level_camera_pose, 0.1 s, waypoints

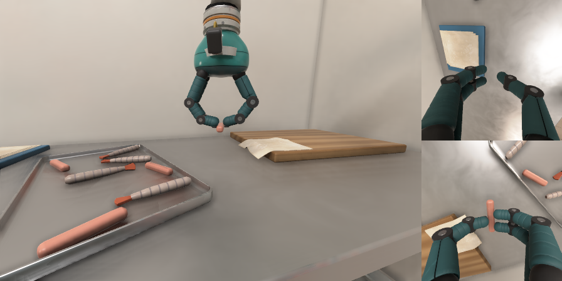R 17 38 295, 0 100 -1, -99 0 12, 7, tips 0 -13 130, 12 11 131, -12 11 130. L -426 -4 169, -9 95 30, 28 31 -91, 17, tips 0 18 145, 12 -17 147, -12 -17 146. Base. Head -18 12. Camera 958, 0 21 98, 100 0 0
R504509324500600499401500512007t500500500i500500500m500500500 L394499292491595530528531409017t500500500i500500500m500500500 B500500500 E500500

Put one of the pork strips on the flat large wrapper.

R513510329500600499400500501000t500503499i500498499m500499499 L394499292491595530529531409018i500499500
